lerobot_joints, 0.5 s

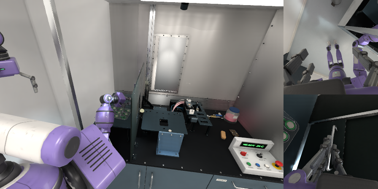R joints 54 22 42 100 -55 -83 -35, 506 -676 330, 2 -93 -36, -36 -34 87, 9. L joints 141 48 -71 81 -58 111 -107, 488 -25 584, 0 0 -100, 0 -100 0, 128. Torso joints 480. Camera -249 -136 891, 67 -57 -48, -63 -78 5
{"right_j1.pos": 53.6, "right_j2.pos": 22.0, "right_j3.pos": 41.6, "right_j4.pos": 99.9, "right_j5.pos": -55.5, "right_j6.pos": -83.5, "right_j7.pos": -34.8, "right_grip.pos": 7, "left_j1.pos": 140.7, "left_j2.pos": 47.6, "left_j3.pos": -70.6, "left_j4.pos": 81.3, "left_j5.pos": -58.4, "left_j6.pos": 110.7, "left_j7.pos": -107.0, "left_grip.pos": 100, "t1.pos": 479.8}

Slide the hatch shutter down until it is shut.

{"right_j1.pos": 53.5, "right_j2.pos": 22.0, "right_j3.pos": 41.7, "right_j4.pos": 99.7, "right_j5.pos": -55.1, "right_j6.pos": -83.7, "right_j7.pos": -35.3, "right_grip.pos": 5, "left_j1.pos": 140.7, "left_j2.pos": 47.6, "left_j3.pos": -70.6, "left_j4.pos": 81.2, "left_j5.pos": -58.4, "left_j6.pos": 110.8, "left_j7.pos": -107.0, "left_grip.pos": 100, "t1.pos": 479.7}
